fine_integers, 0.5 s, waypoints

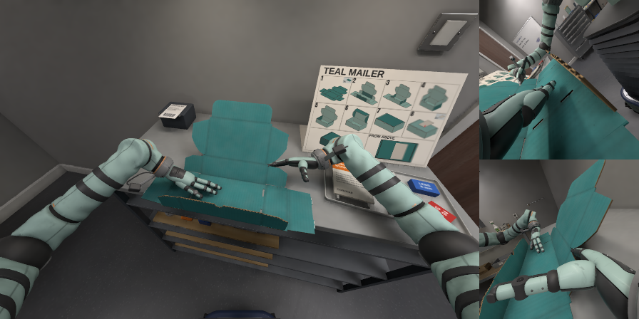R 493 -133 879, -71 56 -42, 67 73 -16, 81, tips 68 -22 80, 17 121 81, 3 129 86. L 497 148 816, -2 -16 -99, 11 98 -16, 25, tips 46 -88 62, 22 -120 82, 3 -130 84. Base. Head 0 31. Camera 210 -1 1267, 70 0 -71, 0 -100 0
49307,-13275,87932,-8260,-18460,-3162,8060,6754,-2215,8041,1719,12072,8134,323,12854,8588,49650,14806,81567,-1775,-31201,2563,2486,4638,-8762,6223,2247,-12027,8166,314,-12987,8417,0,0,0,-12,5486

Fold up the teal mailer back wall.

47322,-12644,88884,-7963,-19794,-2725,8060,6744,-2257,8025,2242,12069,8105,327,12868,8572,49592,14936,80586,-1856,-31218,1625,1011,4645,-8785,6240,2162,-11639,8594,518,-10870,10236,-23,8,2,-33,5486
